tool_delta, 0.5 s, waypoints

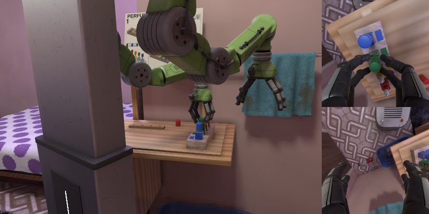R 340 234 927, 1 100 2, -76 0 65, 126, tips 18 -74 147, 18 74 147, -18 74 147, -18 -74 147. L 167 362 1163, 0 100 0, -76 0 65, 20, tips 19 18 147, 18 -18 147, -18 -18 147, -18 18 147. Base. Camera 472, -1 24 97, 100 4 0

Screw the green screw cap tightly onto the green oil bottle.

R500500500500500500500t500500500i500500500m500500500r500500500 L499500500500500434488t500493500i500507500m500506500r500494500 B500500500
